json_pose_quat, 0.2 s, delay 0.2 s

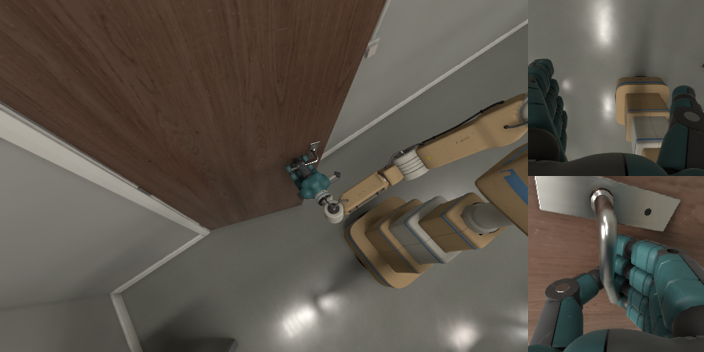R 496 -613 989, -11 -97 -22, -17 24 -96, 0, tips 0 -11 179, 43 3 182, 14 3 182, -14 3 182, -43 3 182. L 653 241 995, 0 0 -100, 0 -100 0, 156, tips 0 97 180, 43 -93 183, 14 -93 183, -14 -93 183, -43 -93 183. Camera 826 -313 1934, -17 -33 -93, -83 56 -4
{"right": {"position": [0.496, -0.613, 0.989], "rotation": [0.095, 0.033, -0.782, 0.615], "gripper": 0.000, "thumb": [0.000, -0.011, 0.179], "index": [0.043, 0.003, 0.182], "middle": [0.014, 0.003, 0.182], "ring": [-0.014, 0.003, 0.182], "little": [-0.043, 0.003, 0.182]}, "left": {"position": [0.653, 0.241, 0.995], "rotation": [0.002, -1.000, 0.000, 0.001], "gripper": 0.156, "thumb": [0.000, 0.097, 0.180], "index": [0.043, -0.093, 0.183], "middle": [0.014, -0.093, 0.183], "ring": [-0.014, -0.093, 0.183], "little": [-0.043, -0.093, 0.183]}}

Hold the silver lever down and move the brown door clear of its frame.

{"right": {"position": [0.524, -0.567, 1.013], "rotation": [0.039, -0.062, -0.761, 0.645], "thumb": [0.000, -0.004, 0.175], "index": [0.043, 0.006, 0.182], "middle": [0.014, 0.006, 0.182], "ring": [-0.014, 0.006, 0.182], "little": [-0.043, 0.006, 0.182]}, "left": {"position": [0.654, 0.241, 0.995], "rotation": [0.001, -1.000, 0.000, 0.001]}}
